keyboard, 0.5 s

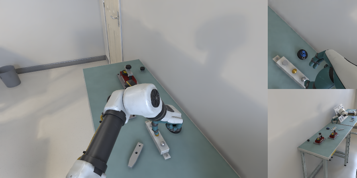R 104 443 337, -1 100 0, 87 1 49, 40, tips 15 19 124, 23 74 125, 7 74 125, -10 40 66, -21 39 60. Base. Camera 548, 0 62 79, 100 0 0

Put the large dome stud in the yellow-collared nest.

> d8 f22 s10 e19 x1
